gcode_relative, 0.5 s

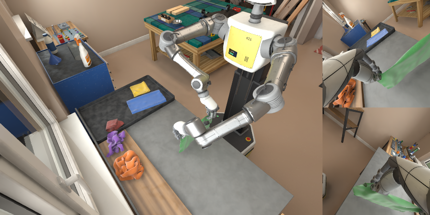R 480 125 168, 0 0 -100, -1 100 0, 0, tips 16 36 134, 24 50 134, 6 51 135, -11 52 131. L 720 130 169, 0 0 -100, -1 100 0, 0, tips 17 -43 135, 25 -55 136, 7 -55 135, -11 -52 132. Base. Camera 1138 607 1061, -37 -59 -72, -81 59 -7

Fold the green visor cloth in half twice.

T1 G91 G1 X0.6 Y-1.0 Z-0.8
T2 G91 G1 X0.4 Y-0.1 Z0.0
